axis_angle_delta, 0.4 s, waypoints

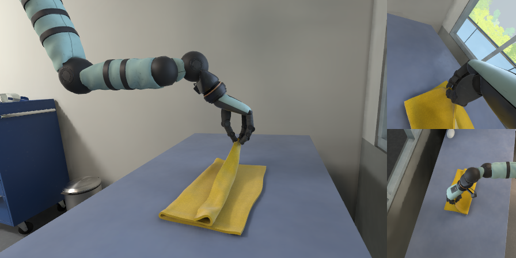R 526 167 835, 0 0 -100, 87 49 0, 1, tips 16 42 122, 21 58 125, 5 58 124, -11 53 122, -30 54 110. Base. Camera 642 -439 993, -37 91 -19, 93 37 -7

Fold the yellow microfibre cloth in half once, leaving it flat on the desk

position: 3.5 1.0 -4.1; rotation: 0.06 -0.01 1.00 5.2; gripper: 0.0; thumb: 0.0 0.6 -0.2; index: 0.0 -0.6 -0.2; middle: 0.0 -0.2 -0.1; ring: 0.0 0.1 0.0; little: 0.0 0.0 0.0
base: 0.0 0.0 0.0
